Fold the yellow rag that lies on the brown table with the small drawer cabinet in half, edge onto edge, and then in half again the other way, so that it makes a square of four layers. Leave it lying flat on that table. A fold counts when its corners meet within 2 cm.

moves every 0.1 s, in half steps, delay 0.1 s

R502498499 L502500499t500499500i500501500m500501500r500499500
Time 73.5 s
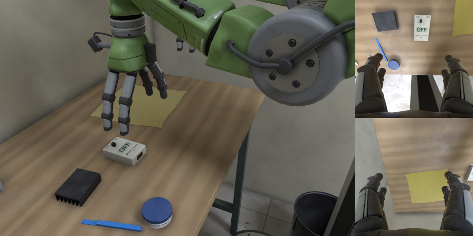C533 R512565456500600500455500411126t518426647i518574647m482574647r482426647e572528416 L478573374500600500545500589126t518574647i518426647m482426647r482574647e533528324

R498504501500492500500t500506500i500494500m500494500r500506500 L503504508500492500500t500494500i500506500m500506500r500494500
R495514503500482500500t500512500i500489500m500489500r500511500 L503510519500482500500t500489500i500512500m500512500r500488500
R493524507500470500500t500511500i500489500m500489500r500511500 L505516533500470500500t500489500i500511500m500511500r500489500
R489532509500460500500t500509499i500490499m500490499r500510499 L507522543500460500500t500491500i500511500m500511500r500489500
R486536511501454502500t500506500i500489500m500489500r500511500 L506524551500454500500t500494500i500511500m500511500r500489500
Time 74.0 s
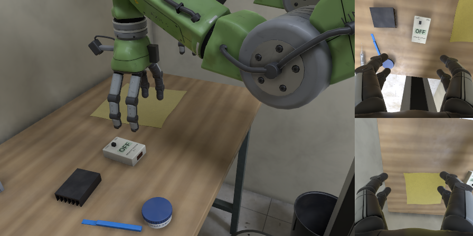C533 R510569458501600500474500403105t518440647i518560647m482560647r482440647e571530417 L478576381500600500526500597105t518560647i518440647m482440647r482560647e531531327

R484538513501450502500t500505500i500489500m500489500r500511500 L507528555501450502500t500495500i500511500m500511500r500489500
R485540514501448502500t500505500i500488500m500488500r500512500 L508528557501448502500t500495500i500511500m500511500r500489500
R486540511500448500500t500507500i500489500m500489500r500511500 L508528557503448501500t500493500i500511500m500511500r500489500
R486540511500448500500t500508500i500489500m500489500r500511500 L508528557503446501500t500492500i500511500m500511500r500489500
R486540511501446502500t500508500i500488500m500488500r500512500 L508530557503446501500t500491500i500511500m500511500r500489500
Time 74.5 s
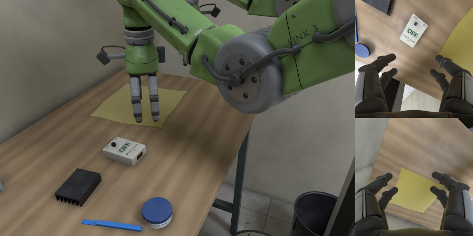C533 R506580461501600500520499402077t518450647i518543647m482543647r482457647e568534419 L480584396500600499479500598077t518550647i518457647m482457647r482543647e525538336

R486542511501446502500t500509500i500490500m500490500r500510500 L508530557502448499500t500491500i500505500m500505500r500495500
R486540511501448502500t500509500i500495500m500495500r500505500 L508530557502448499500t500491500i500505500m500505500r500495500
R486540511501448502500t500509500i500497500m500497500r500503500 L508532557501446502500t500492500i500504500m500504500r500496500
R486540511501448502500t500501500i500497500m500497500r500503500 L507532555501446502500t500499499
R486542511501446502500t500506499i500487498m500487498r500513498 L507532555503446501500t500493498i500514497m500514497r500486497
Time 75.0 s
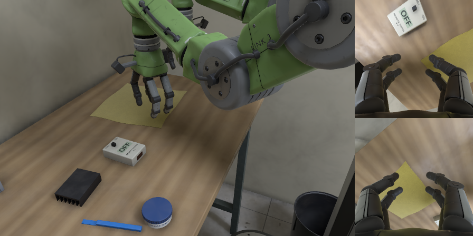C533 R502591465501600500564499423055t518462647i518533647m482533647r482467647e565536421 L482593411500600499436501577057t518538647i518466647m482466647r482534647e521542346

R487542509501448502500t500503500i500499500m500499500r500501500 L506532553503446501500t500497500i500501500m500501500r500499500
R488540508501450502500t500506499i500496499m500496499r500504499 L506532551503450501500t500499500i500499500m500499500r500501500
R489536509501454502500t500502500i500506500m500506500r500494500 L506532546503454501500t500499501i500495501m500495501r500505501
R493532507501460502500 L506530534501460502500
R495526503501468502500 L504528524501466502500
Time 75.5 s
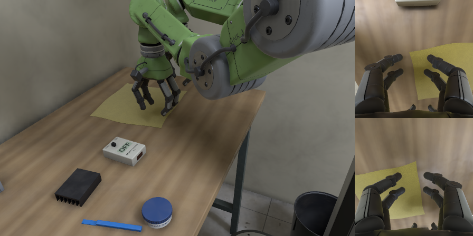C533 R498602468500600500590500457048t518467646i518531646m482531646r482469646e562538424 L483602424500600499410500543050t518534647i518468647m482468647r482532647e518544356

R499516498500480500500i500502501m500502501r500498501 L503518512503478501500t500499500
R499504498500490500500 L502508503
L502500499502498499500
hold
hold
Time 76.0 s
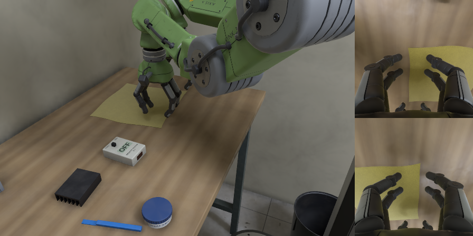C533 R498604468500600500594500466050t518467646i518533647m482533647r482467647e561539424 L483604426500600500406500534050t518533647i518468647m482468647r482532647e517544357

hold
hold
R502498496 L501498494
hold
R502496496
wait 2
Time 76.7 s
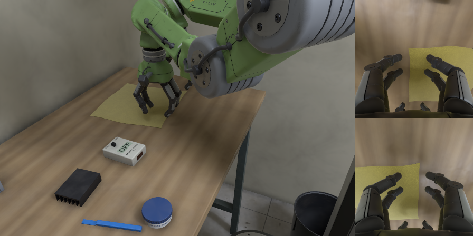C533 R498604468500600500594500466050t518467646i518533647m482533647r482467647e562539424 L483604426500600500406500534050t518533647i518468647m482468647r482532647e518544356

R501516497 L499518498
R500534496 L499536498
R501544494501502502500 L501544497
R500540496501502502500 L500538500501502502500
R501526497 L502524499
